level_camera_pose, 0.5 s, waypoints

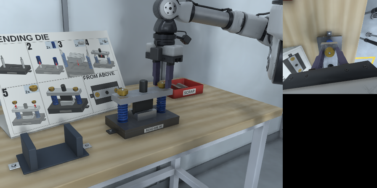R 71 215 787, 0 100 -1, 70 0 -71, 38. Base. Camera 1061, 1 31 95, 100 -2 0
R518554447500600499570500429038 B500500500

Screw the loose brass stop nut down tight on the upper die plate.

R518554447500600500595500532038
